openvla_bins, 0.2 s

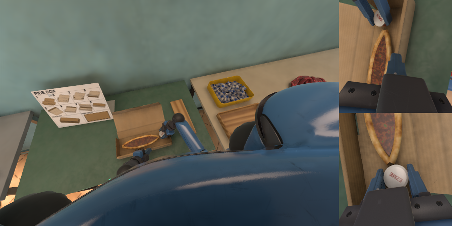R -55 154 832, -49 52 70, -27 -85 45, 48. L -134 242 733, 32 -17 93, 23 97 10, 0. Base. Camera 841, 0 -48 -88

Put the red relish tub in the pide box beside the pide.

128 129 131 128 128 128 125 128 128 128 128 128 128 0 128 128 128
